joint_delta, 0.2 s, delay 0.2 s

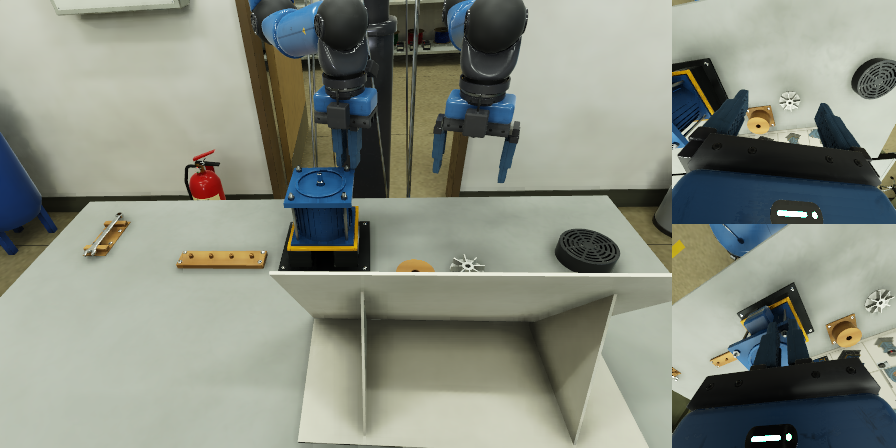R joints -28 5 101 0 -105 46, 417 -33 170, 0 0 -100, 30 95 0, 15. L joints -7 5 101 0 -105 -13, 460 171 169, 0 0 -100, 34 94 0, 94. Torso joints 840. Camera 1042 -4 525, -78 -7 -63, -5 100 -6

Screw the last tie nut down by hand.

R503498504500498263500
